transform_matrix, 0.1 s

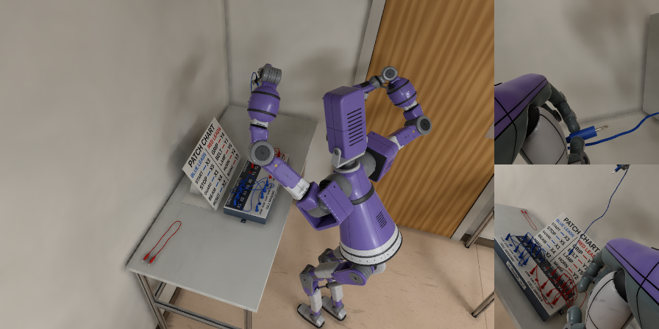R 286 -379 418, 17 21 -96, 58 77 27, 10, tips 18 29 107, 17 65 108, 7 44 74, -10 40 66. L 564 22 632, 82 5 -57, -7 100 0, 0, tips 18 -35 106, 20 -56 108, 7 -45 63, -11 -43 56. Base. Camera -352 1038 1466, 49 -51 -70, -73 -69 -1
right matrix: -0.796 0.583 0.166 0.286 0.606 0.767 0.210 -0.379 -0.005 0.268 -0.964 0.418; gripper: 0.010; thumb: 0.018 0.029 0.107; index: 0.017 0.065 0.108; middle: 0.007 0.044 0.074; ring: -0.010 0.040 0.066
left matrix: -0.571 -0.069 0.818 0.564 -0.043 0.998 0.054 0.022 -0.820 -0.004 -0.572 0.632; gripper: 0.000; thumb: 0.018 -0.035 0.106; index: 0.020 -0.056 0.108; middle: 0.007 -0.045 0.063; ring: -0.011 -0.043 0.056
base: 0.000 0.000 0.000

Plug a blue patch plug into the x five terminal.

right matrix: -0.795 0.583 0.166 0.286 0.606 0.767 0.211 -0.380 -0.005 0.268 -0.963 0.418; gripper: 0.011; thumb: 0.017 0.029 0.107; middle: 0.006 0.043 0.074
left matrix: -0.571 -0.069 0.818 0.565 -0.042 0.998 0.055 0.020 -0.820 -0.003 -0.572 0.631; thumb: 0.020 -0.043 0.103; index: 0.021 -0.048 0.103
base: -0.036 0.030 0.031
